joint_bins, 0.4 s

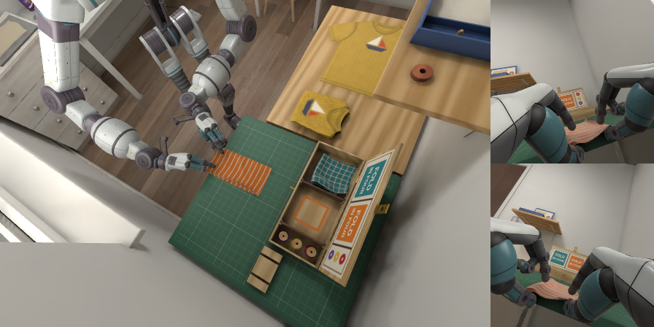R joints 1 45 -12 103 -17 22 66, 568 -264 817, 56 57 -61, 61 22 76, 3, tips 21 41 153, 24 74 155, 9 54 93. L joints 28 10 -72 98 -75 -71 105, 541 -189 819, 80 -18 -57, -60 -23 -77, 21, tips 21 -24 153, 24 -76 155, 9 -55 92. Torso joints 526. Base. Camera 990 -231 1666, -36 9 -93, 63 76 -17

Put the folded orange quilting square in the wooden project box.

127 129 129 130 129 127 128 0 128 133 128 128 123 128 128 128 128 127 128 128 130 128 128 126 39 128 128 128 129 133 128 128 128 128 128 128 128 128
